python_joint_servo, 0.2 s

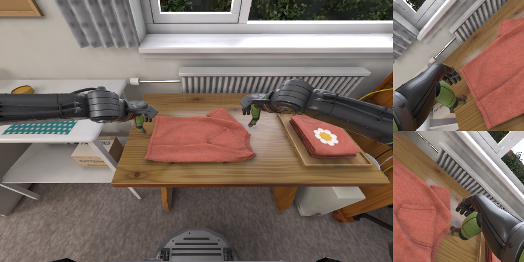R joints 84 56 -84 117 51 -68 61, 516 -199 111, 9 2 -100, 99 10 9, 43, tips 15 18 124, 21 75 125, 4 75 125, -12 76 122, -27 78 109. L joints 111 53 -118 123 52 -59 78, 488 186 102, 8 0 -100, -99 10 -8, 42, tips 15 -18 124, 21 -76 125, 4 -75 125, -12 -76 122, -28 -77 109. Torso joints 286. Base. Head 0 49. Camera 100 0 512, 66 0 -75, 0 -100 0
right.servo_j([1.468, 0.982, -1.473, 2.036, 0.899, -1.190, 1.064])
right.gripper.move(0.043)
right.move_thumb(0.015, 0.018, 0.124)
right.move_index(0.021, 0.075, 0.125)
right.move_middle(0.004, 0.075, 0.125)
right.move_ring(-0.012, 0.076, 0.122)
right.move_little(-0.027, 0.078, 0.109)
left.servo_j([1.931, 0.922, -2.058, 2.140, 0.905, -1.031, 1.367])
left.gripper.move(0.042)
left.move_thumb(0.015, -0.018, 0.124)
left.move_index(0.021, -0.076, 0.125)
left.move_middle(0.004, -0.075, 0.125)
left.move_ring(-0.012, -0.076, 0.122)
left.move_little(-0.028, -0.077, 0.109)
torso.move(0.286)
base.move(0.000, 0.000, 0.000)
head.move(-0.002, 0.851)

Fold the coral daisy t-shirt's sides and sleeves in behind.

right.servo_j([1.483, 0.856, -1.463, 1.847, 0.933, -1.199, 1.010])
right.move_index(0.020, 0.076, 0.125)
right.move_little(-0.027, 0.077, 0.109)
left.servo_j([1.915, 0.852, -2.040, 1.998, 0.982, -0.997, 1.305])
left.move_ring(-0.012, -0.076, 0.121)
left.move_little(-0.028, -0.078, 0.109)
